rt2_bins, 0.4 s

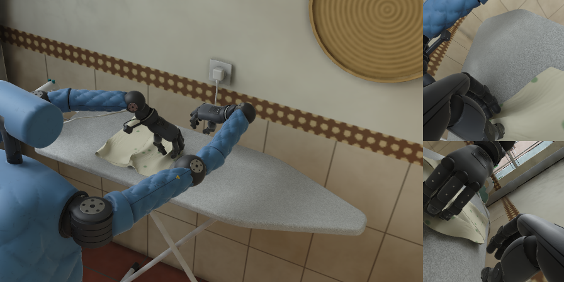R 753 -251 944, 32 37 -87, -3 92 38, 23, tips 17 27 123, 25 66 125, 6 67 125, -14 66 121. L 620 -197 898, 19 -1 -98, -20 98 -5, 16, tips 17 -32 123, 25 -64 124, 6 -65 124, -14 -61 121. Camera -645 -861 1930, 77 31 -56, 42 -91 7

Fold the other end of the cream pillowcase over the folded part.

0 128 128 128 128 128 128 194 128 128 128 128 128 128 128 128 128 128 128 128 128 128 128 128 128 128 254 129 118 125 127 134 127 128 132 127 128 130 128
